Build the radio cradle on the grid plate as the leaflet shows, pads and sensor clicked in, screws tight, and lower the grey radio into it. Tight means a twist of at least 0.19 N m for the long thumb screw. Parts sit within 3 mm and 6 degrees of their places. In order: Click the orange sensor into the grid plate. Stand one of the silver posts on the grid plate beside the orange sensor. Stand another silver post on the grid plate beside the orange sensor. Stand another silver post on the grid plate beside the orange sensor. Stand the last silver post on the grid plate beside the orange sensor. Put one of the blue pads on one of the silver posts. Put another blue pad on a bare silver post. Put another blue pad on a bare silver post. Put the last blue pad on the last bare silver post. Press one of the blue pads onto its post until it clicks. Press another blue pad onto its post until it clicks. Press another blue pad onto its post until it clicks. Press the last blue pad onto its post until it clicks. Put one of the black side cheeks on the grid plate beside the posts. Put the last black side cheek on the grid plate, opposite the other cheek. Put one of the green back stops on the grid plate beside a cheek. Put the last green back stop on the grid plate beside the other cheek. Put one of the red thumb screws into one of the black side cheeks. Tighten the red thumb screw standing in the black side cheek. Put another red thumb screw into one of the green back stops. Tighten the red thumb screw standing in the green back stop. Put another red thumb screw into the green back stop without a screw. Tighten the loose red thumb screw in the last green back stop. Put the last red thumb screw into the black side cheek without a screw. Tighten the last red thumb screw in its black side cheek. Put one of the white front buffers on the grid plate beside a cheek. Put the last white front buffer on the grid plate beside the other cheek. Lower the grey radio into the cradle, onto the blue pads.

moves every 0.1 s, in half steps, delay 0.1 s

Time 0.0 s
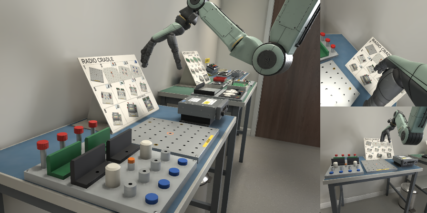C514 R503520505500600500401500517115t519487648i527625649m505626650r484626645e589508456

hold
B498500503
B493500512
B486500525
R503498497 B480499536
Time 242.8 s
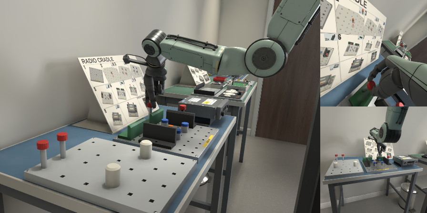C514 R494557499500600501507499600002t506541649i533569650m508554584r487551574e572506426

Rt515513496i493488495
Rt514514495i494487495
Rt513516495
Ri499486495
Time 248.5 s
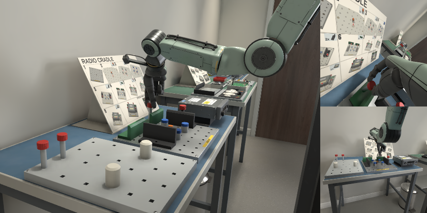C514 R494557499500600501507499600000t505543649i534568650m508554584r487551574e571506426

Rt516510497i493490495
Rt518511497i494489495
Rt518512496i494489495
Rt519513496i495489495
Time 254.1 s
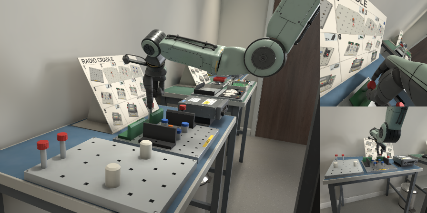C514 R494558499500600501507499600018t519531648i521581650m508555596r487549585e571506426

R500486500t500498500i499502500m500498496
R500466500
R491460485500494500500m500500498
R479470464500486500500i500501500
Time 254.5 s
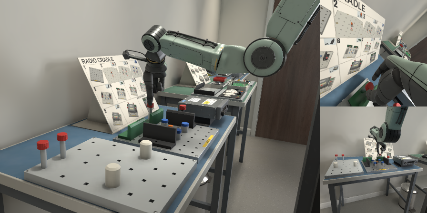C514 R494553498500600501507499600019t519529648i520582650m508552591r487548580e571506426

R462482439500476500500
R448488417500466500500
R438492399500460500500
R432494392498458499500
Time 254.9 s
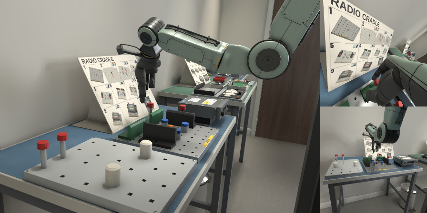C514 R484549483500600501486499599019t519529648i520583650m508552590r487548580e572506422

R430496389498456499500
R430496389497456501500
R430498389497456501500
R430498389499454502500
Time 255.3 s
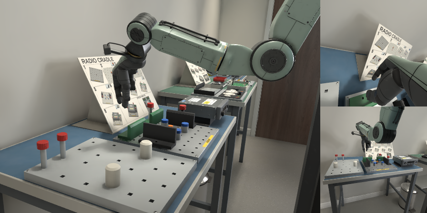C514 R469548459501600501454499589019t519529648i520583650m508552590r487548580e570507416

R428500388499454502500
R428502388497456501500
R430500389497456501500
R432502392497456501500
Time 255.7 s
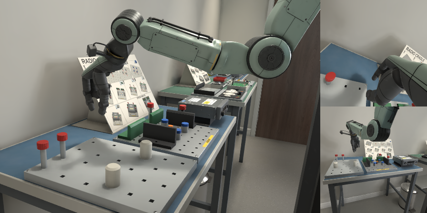C514 R454548434500600501427500568019t519529648i520583650m508552590r487548580e564505411

R439504402497460501500
R447506419497468501500
R463510441497476501500
R476518465497486501500
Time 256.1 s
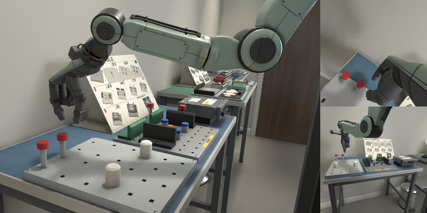C514 R441549414501600501411500546019t519529648i520583650m508552590r487548580e556501407

R490518484498492504500
hold
hold
hold
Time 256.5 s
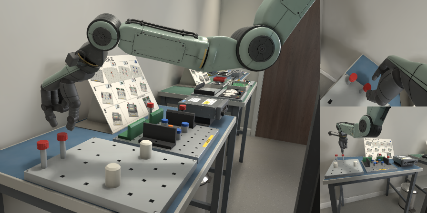C514 R439552410500600500409500541019t519529648i520583650m508552590r487548580e555500406

R498502499
R498518499
R498532499
R500534500499500497500
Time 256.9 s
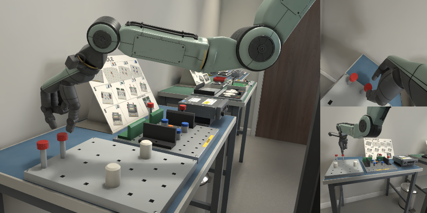C514 R439555410500600500409500541019t519529648i520583650m508552590r487548580e555500406

R500526500t500501500i500499500
R500516500500502500500t500504500i500495500
hold
R500500500t500504500i500495500
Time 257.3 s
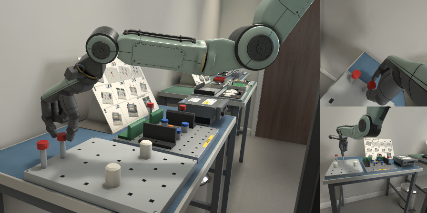C514 R439559410500600500409501542014t519532648i520579650m508552590r487548580e554499406

Rt500503500i500495500
Rt500503500i501495500
Rt500499500i500499500
Rt501507499i501493498m500500498r500500498
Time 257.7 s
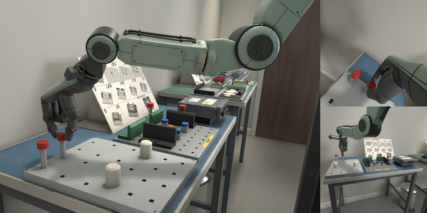C514 R439559410500600500409500542011t519534649i521576651m508552590r487548580e554499406

Rt501514496i502486495m500500496r500500496
Rt502519495i503482494
Rm500500496r500500496
R500496500t502519495m500500496r500500497
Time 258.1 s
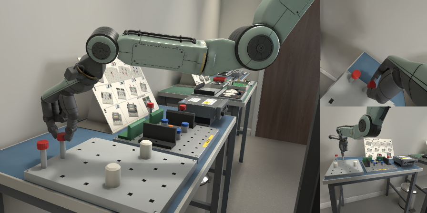C514 R439560410500600500409500542009t520535648i521574650m508552585r487548575e554499406

R500478500m500500496r500500497
R503460503500498500500m500500496r500501497
R515456520500484500500
R529462537500468500500i503482494m500500496r500501497
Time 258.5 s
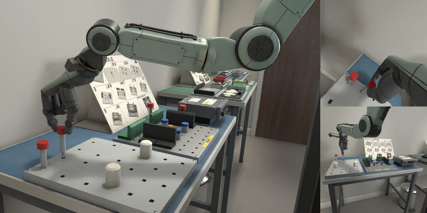C514 R439554411500600500408500539009t520536648i521575650m508552581r487549572e554500406

R538474552500458500500
R543484559500454500500m500501497r500501497
R545490560498452499500
R543492559498450499500
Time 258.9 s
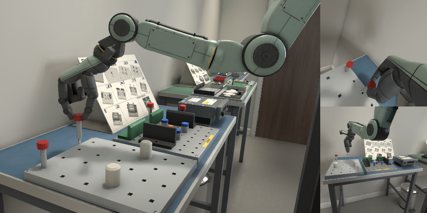C514 R449548424500600500400500504009t520536648i522575650m508553576r487550568e563504414

R545494560500448500500m500501499r500502499
R546496563500448500500
R547498565499448497500
R549500566499446497500
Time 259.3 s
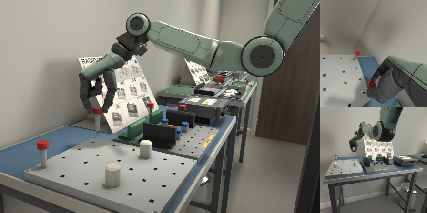C514 R458547436499600501405499469010t520536648i522575650m508554576r487552567e566505420

R552500570499442497500
R555502573499440497500
R553502572500440500500
R550504564501446498500
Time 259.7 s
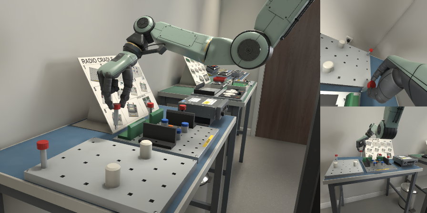C514 R469548451499600501427500431010t520536648i522575650m508554576r487552567e563501431

R540508553499456497500
R526516536499472497500
R514520517499484497500
R507512508
